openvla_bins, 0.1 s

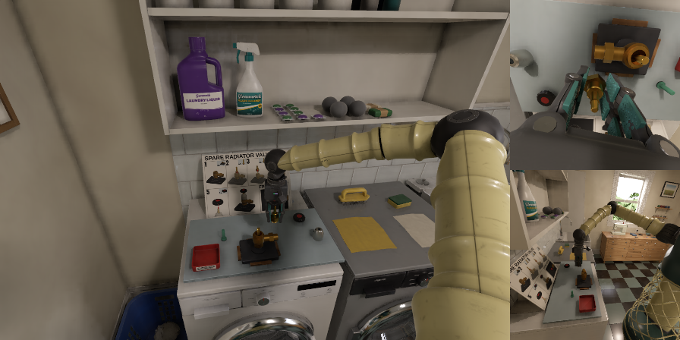R 76 173 933, 0 87 49, -100 -3 6, 30. Camera 761, 0 -87 -49

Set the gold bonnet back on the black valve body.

120 125 118 128 102 113 0
